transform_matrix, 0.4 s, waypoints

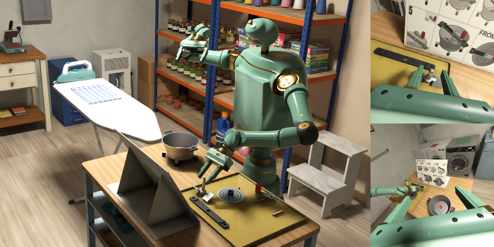R 411 -90 452, 58 67 -46, 73 -68 -7, 110. L 525 374 90, 73 22 -64, 29 -96 0, 44. Base. Camera 1212 1718 967, -37 -84 -39, -92 39 4
right matrix: 0.359 0.728 0.584 0.411 0.291 -0.682 0.671 -0.090 0.887 -0.071 -0.457 0.452; gripper: 0.110
left matrix: 0.613 0.293 0.734 0.525 0.188 -0.956 0.225 0.374 0.767 0.000 -0.641 0.090; gripper: 0.044
base: 0.000 0.000 0.000

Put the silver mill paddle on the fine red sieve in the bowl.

right matrix: 0.359 0.728 0.584 0.411 0.291 -0.682 0.671 -0.090 0.887 -0.071 -0.456 0.453
left matrix: 0.614 0.289 0.734 0.531 0.185 -0.957 0.222 0.376 0.767 0.000 -0.641 0.075
